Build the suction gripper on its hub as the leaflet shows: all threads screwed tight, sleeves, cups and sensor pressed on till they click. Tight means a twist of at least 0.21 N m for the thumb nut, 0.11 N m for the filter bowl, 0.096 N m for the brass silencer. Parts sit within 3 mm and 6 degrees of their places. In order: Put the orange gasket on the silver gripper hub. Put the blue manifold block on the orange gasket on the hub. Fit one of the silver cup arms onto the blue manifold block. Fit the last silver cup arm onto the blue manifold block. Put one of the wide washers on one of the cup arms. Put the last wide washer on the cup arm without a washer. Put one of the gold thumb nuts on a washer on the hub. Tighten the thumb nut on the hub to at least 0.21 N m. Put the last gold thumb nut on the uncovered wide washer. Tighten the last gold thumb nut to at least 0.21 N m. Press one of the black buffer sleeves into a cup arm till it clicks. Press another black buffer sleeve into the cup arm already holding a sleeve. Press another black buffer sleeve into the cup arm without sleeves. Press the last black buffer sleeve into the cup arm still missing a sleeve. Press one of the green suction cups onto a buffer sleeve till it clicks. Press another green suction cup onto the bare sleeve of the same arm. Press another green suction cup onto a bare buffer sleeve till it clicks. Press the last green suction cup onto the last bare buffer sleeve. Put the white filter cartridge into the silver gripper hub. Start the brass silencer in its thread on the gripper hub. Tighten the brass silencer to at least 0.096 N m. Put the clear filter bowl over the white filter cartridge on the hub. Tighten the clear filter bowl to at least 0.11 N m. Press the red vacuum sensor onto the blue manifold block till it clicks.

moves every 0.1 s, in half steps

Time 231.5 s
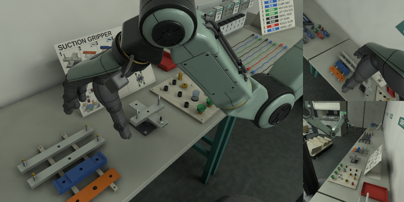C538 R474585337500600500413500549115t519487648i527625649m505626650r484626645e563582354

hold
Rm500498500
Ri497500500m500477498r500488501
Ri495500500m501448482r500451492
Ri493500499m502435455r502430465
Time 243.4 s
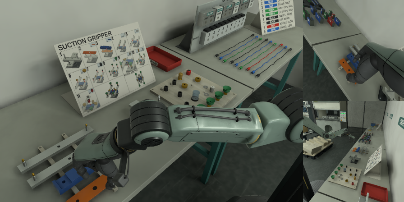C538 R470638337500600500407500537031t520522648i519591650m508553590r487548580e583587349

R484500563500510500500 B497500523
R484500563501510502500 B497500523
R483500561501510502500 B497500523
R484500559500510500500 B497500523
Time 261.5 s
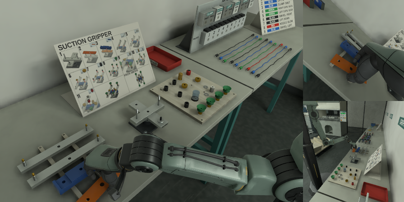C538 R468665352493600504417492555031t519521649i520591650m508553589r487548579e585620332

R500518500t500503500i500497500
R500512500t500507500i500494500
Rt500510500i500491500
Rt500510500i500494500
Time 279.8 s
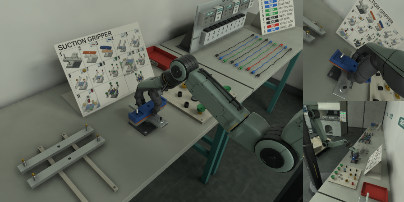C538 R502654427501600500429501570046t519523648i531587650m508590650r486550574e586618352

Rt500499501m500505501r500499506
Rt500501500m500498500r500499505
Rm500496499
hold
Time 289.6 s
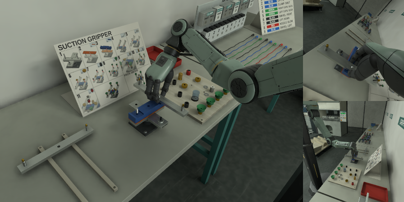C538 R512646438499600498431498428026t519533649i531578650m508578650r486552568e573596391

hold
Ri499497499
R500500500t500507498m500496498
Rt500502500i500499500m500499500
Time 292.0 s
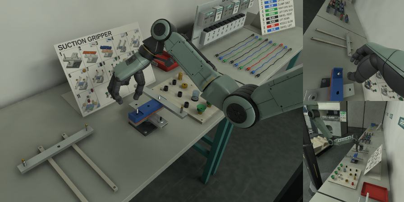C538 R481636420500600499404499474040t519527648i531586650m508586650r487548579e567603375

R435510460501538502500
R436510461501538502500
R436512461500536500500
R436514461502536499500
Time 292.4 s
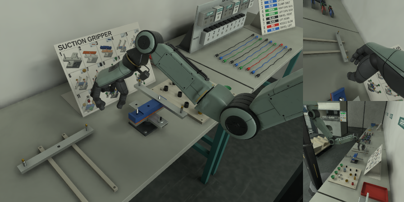C538 R469638412500600499400499498040t519527648i531586650m508586650r487548580e563605367

R436516461503536501500
R436516461503536501500
R438518461503536501500
R439520462503536501500
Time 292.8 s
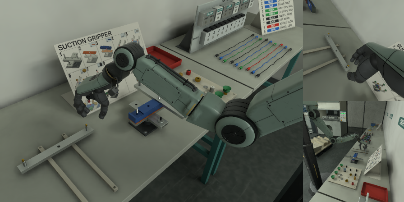C538 R454642403500600499403500526040t519527648i531586650m508586650r487548580e558605359

R439522462501536502500
R437524463501536502500
R437526463502536499500
R439532462502536499500
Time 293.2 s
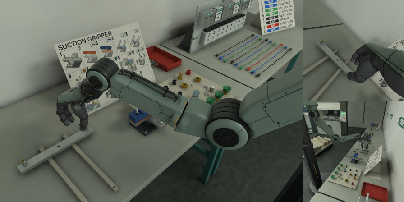C538 R439648394500600499416500554040t519527648i531586650m508586650r487548580e549601354

R437536463503534501500
R446540467503526501500
R454542473502518499500
R466540479500512500500
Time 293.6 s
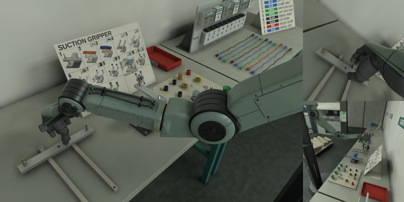C538 R427657387501600500427501569040t519527648i531586650m508586650r487548580e537592349

R481534490
R495526498
R500512500
R502504499
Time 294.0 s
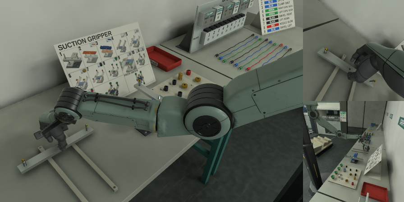C538 R426661386500600500428500570040t519527648i531586650m508586650r487548580e533588349

hold
R500502500
hold
hold
hold
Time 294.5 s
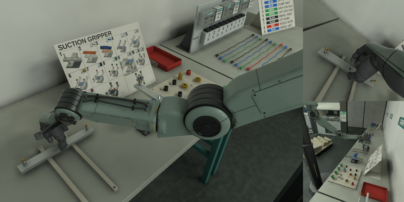C538 R426661386500600500428500570040t519527648i531586650m508586650r487548580e533588349

R500508500
R500516500502500499500
R500520500
R500518500t501501500i500499500m500498499
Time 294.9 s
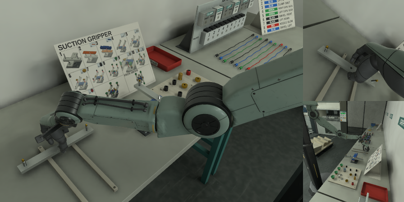C538 R426664386500600500428500569040t519527648i531586650m508586650r487548580e532587349

R500512500t501505500i500496500m500494499
R500504500501502502500t500508500i500492500m500491500
Rt500510500i500490500m500489500
Rt500500501i500499500m500501500
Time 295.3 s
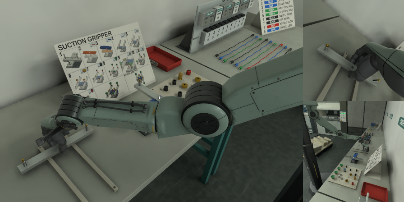C538 R426666386500600501429499570027t519532649i531579650m508579650r487548580e532586349

Rt501505498i499499499m500499498r500500499
Rt502513496i499496498m500496497r500500496
R500496500t502518495i499493498m500492497
R503478501500498500500i499493498r500500496
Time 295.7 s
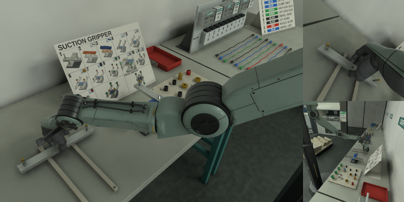C538 R426666386500600501429499570025t520534648i531579649m508579649r487548576e532586349

R506460503500494500500t501517496i499491498m499491498r500500497
R518452508500486500500m499490497r500500497
R527450513500478500500i499490498r500501497
R535456515499472498500t501517495r500501497
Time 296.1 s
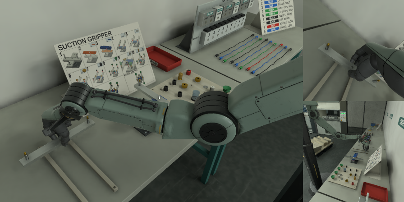C538 R429658388500600501424499564025t520535648i531579650m508578649r487548573e539594350

R539462518497466499500
R543468520498464501500t501518495r500501497
R544472522500464500500
R546474523499464498500
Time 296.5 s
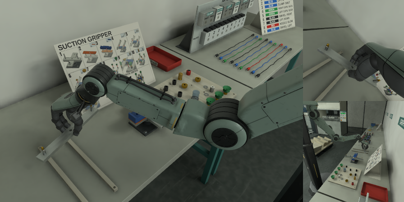C538 R437650391499600501410499543025t520534648i531578650m508578649r487550570e549601353

R546476523499464498500r500501498
R548478522500464500500
R548480522498464501500
R549484524497464499500
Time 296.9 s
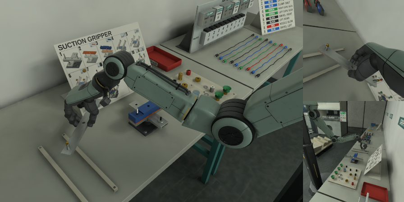C538 R447646396499600502401499517025t520534648i531578650m508578649r487551567e555604358

R549484524499464498500
R549484524499464498500
R549486524499464498500
R550486525499464498500
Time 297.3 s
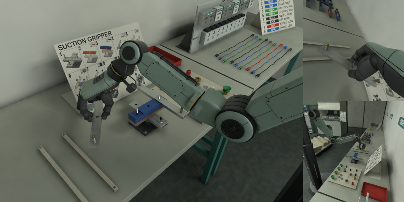C538 R460642402499600501401499486025t520534648i531578650m508578649r487551567e559604364

R551486523497464499500
R551488523497464499500
R549490524499464498500
R550490525499464498500
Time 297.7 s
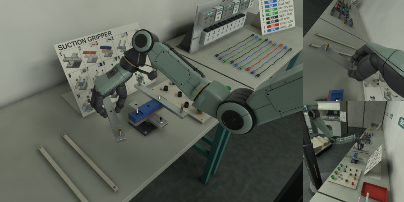C538 R469640406499600501407499463025t520534648i531578650m508578649r487551567e561603370

R552490525499464498500
R552492525499464498500
R552494525499466498500
R552496525499472498500
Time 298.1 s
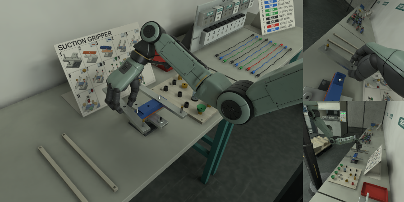C538 R482639412498600501423499437025t520534648i531578650m508578649r487551567e563600376

R552498525499480498500
R543500520499488498500
R529504512499494498500
R514506506
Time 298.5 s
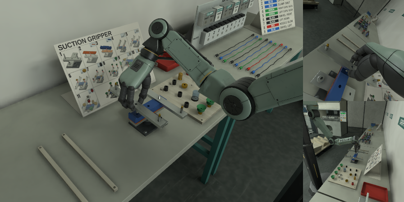C538 R491639416499600500430499429025t520534648i531578650m508578649r487551567e565600379

R505506502
R500506500
R500504500t500518495r500501500
R500502500
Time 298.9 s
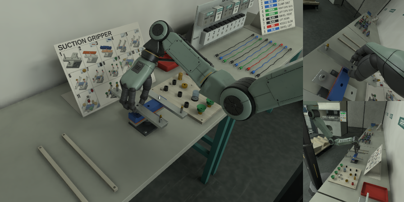C538 R491641417499600500430499429025t520534648i531578650m508578649r487551567e566600379

hold
hold
hold
R502498499498498501500t500514496i499494498m500493498
R502500499t500512497i500495498m500494498
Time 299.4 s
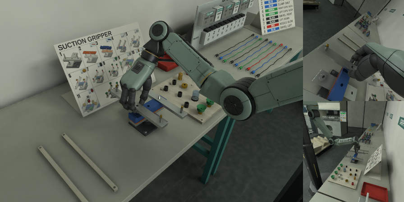C538 R492641416499600500430499428025t519534648i530578650m508578649r487552567e566600379

R500502500498498501500t500510497m500495498
R500502500t500508498i500496499
R500502500m500495498
R500504500t500508499i499497500m500496499
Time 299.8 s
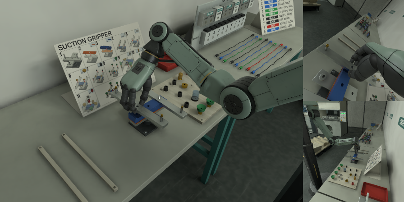C538 R491642417499600499431498428026t519534648i531578649m508579650r487552567e565600379

R502508499t500507499
R501512497
R499514498i500497499
R499514498t501507498
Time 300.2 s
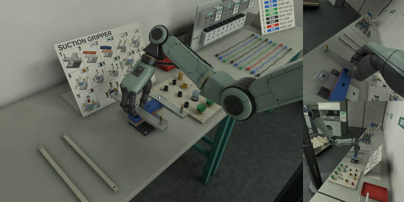C538 R491645416499600499431498428026t519533649i531578650m509579650r487552567e566600379

R500508500i500498499
hold
Rt501506498
hold
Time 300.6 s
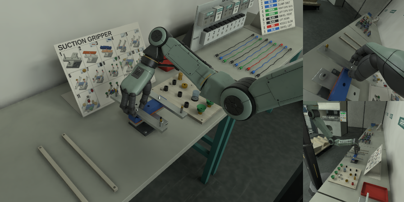C538 R491646416499600499431498428026t519533648i531579650m509579650r487552567e566600379

hold
hold
R502500499t500505500m500497499
Rt500502500i500499500m500499500
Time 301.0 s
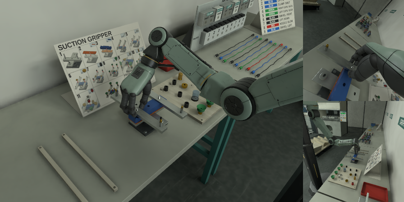C538 R491646416499600499431498428026t519533648i531579650m509579650r487552567e566600379

Rt500499500i500501500m500501500
hold
Rt500498500i500501500m500501500
Rt500498500i500502500m500502500
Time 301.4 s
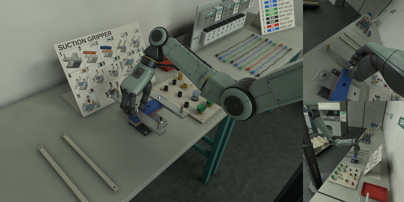C538 R492646416499600499431498428028t519533648i531580650m509580650r487552567e566600379

Rt500496500i500503500m500503500
Rt500496500
Rt500496500
hold
R500498500
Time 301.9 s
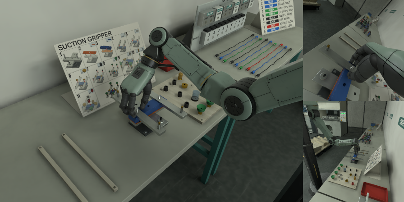C538 R492646416499600499431498428035t519528648i531582650m509583650r487552567e566600379

R500486500t501499500
R500474500t501500500i500501500m500502500r500499503
R500480500t500501500r500499506
Rr500499506
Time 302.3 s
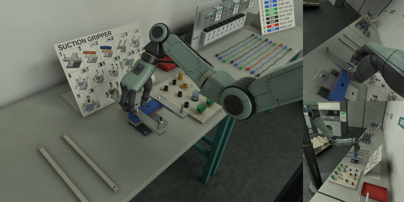C538 R492643416499600499431498428037t519528648i531583650m509584650r487551570e566600379

Rt500501501r500499507
Rr500499506
R498498501r500498505
R494490506
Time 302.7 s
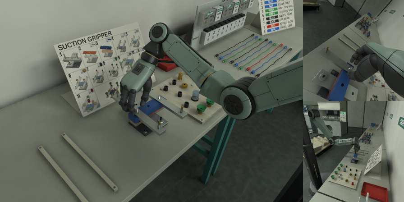C538 R491643417499600499431498428036t519529649i531583650m509584650r487549578e565600379

R487484514500502500500t500498500i500502500m500501500r500499502
R471488531502504499500
R458500545502506499500
R457506546502506499500
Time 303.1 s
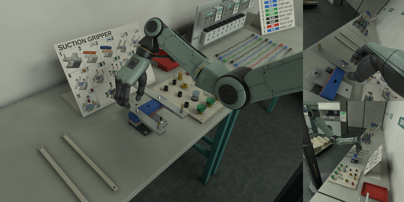C538 R487640421499600499430499429039t519527649i531585650m509585650r487548580e560593385

R463512540502504499500
R476512527
R489510513503502501500
R497508504
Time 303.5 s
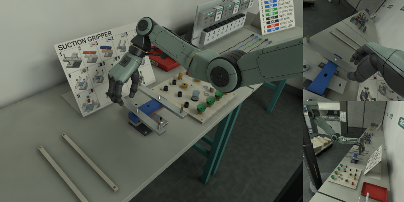C538 R480643429500600499428500431039t519527649i531585650m509585650r487548580e555586390

R500506500
hold
hold
hold
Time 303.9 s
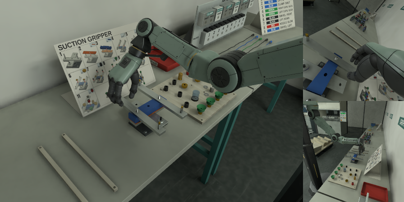C538 R480644429500600500427500431039t519527649i531585650m509585650r487548580e556586390

R500500500
hold
hold
R500510500
R500518500
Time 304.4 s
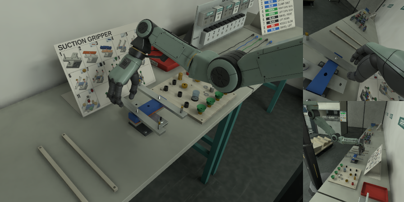C538 R480645429500600500427500431039t519527649i531585650m509585650r487548580e555586390

R500520500
R500516500
R502510499
hold
